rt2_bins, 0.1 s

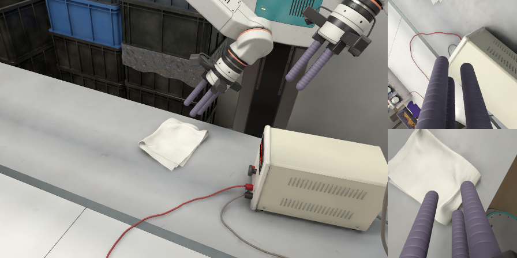R 479 -153 86, 29 -47 -83, -31 -87 38, 35. L 547 88 273, 31 -39 -87, -73 49 -48, 20. Camera 1152 67 569, -75 -24 -62, -36 93 8

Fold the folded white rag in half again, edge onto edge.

0 135 128 129 136 137 136 179 124 120 124 128 129 127 211
